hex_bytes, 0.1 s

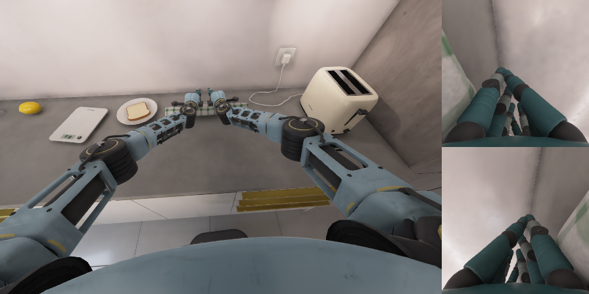R -37 463 652, -27 21 94, 6 98 -20, 0, tips 18 15 132, 19 23 141, -19 8 139, -19 -12 140. L -127 462 642, 3 20 98, 1 -98 20, 0, tips 18 -15 131, 19 -23 141, -19 -11 140, -19 10 139. Base. Camera 540, 0 83 56, 100 0 0

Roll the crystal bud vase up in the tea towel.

8017F27FF81A8017FCFFF7FF7F380D8008008008008008008008008008018188007E27FF7F5FFF8008008008008008008007F27FE800800800800800800
